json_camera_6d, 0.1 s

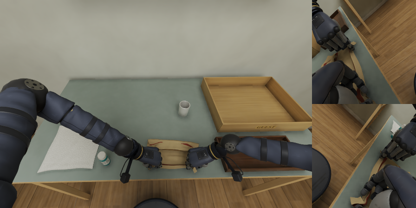R 173 295 619, -2 66 75, -99 7 -8, 9, tips 15 30 124, 15 65 125, 7 43 74, -10 40 65, -21 39 59. L -12 292 623, 2 66 75, -100 0 2, 3, tips 15 -34 123, 16 -60 124, 6 -43 72, -10 -40 64, -22 -39 58. Base. Head 0 49. Camera 674, 0 -66 -75
{"right": {"position": [0.173, 0.295, 0.619], "rotation": [0.106, 0.744, -0.659, -0.994, 0.068, -0.083], "gripper": 0.009, "thumb": [0.015, 0.030, 0.124], "index": [0.015, 0.065, 0.125], "middle": [0.007, 0.043, 0.074], "ring": [-0.010, 0.040, 0.065], "little": [-0.021, 0.039, 0.059]}, "left": {"position": [-0.012, 0.292, 0.623], "rotation": [-0.012, 0.750, -0.662, -1.000, 0.002, 0.020], "gripper": 0.003, "thumb": [0.015, -0.034, 0.123], "index": [0.016, -0.060, 0.124], "middle": [0.006, -0.043, 0.072], "ring": [-0.010, -0.040, 0.064], "little": [-0.022, -0.039, 0.058]}, "base": [0.000, 0.000, 0.000], "head": [-0.001, 0.850]}

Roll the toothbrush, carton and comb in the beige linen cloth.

{"right": {"position": [0.173, 0.297, 0.622], "rotation": [0.108, 0.743, -0.660, -0.994, 0.070, -0.084], "gripper": 0.000, "thumb": [0.016, 0.043, 0.121], "index": [0.017, 0.052, 0.122], "middle": [0.007, 0.043, 0.071], "ring": [-0.010, 0.040, 0.062], "little": [-0.020, 0.040, 0.057]}, "left": {"position": [-0.010, 0.294, 0.625], "rotation": [-0.010, 0.748, -0.663, -1.000, 0.004, 0.020], "gripper": 0.000, "thumb": [0.016, -0.046, 0.120], "index": [0.017, -0.049, 0.120], "middle": [0.006, -0.043, 0.070], "ring": [-0.010, -0.040, 0.062], "little": [-0.021, -0.040, 0.056]}, "base": [0.000, 0.000, 0.001], "head": [0.000, 0.850]}
